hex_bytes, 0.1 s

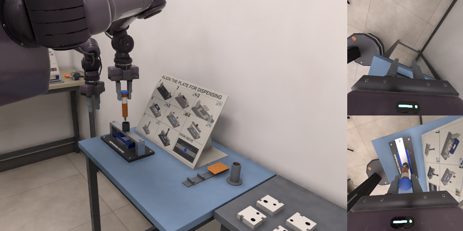R -184 344 1072, 0 100 0, 88 0 48, 30. L -355 459 1237, 0 100 -1, 50 0 87, 35. Base. Camera 565, 1 36 93, 100 -4 0

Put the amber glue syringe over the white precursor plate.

7F8806828800800800FF27FB803801800800800ADE800800800
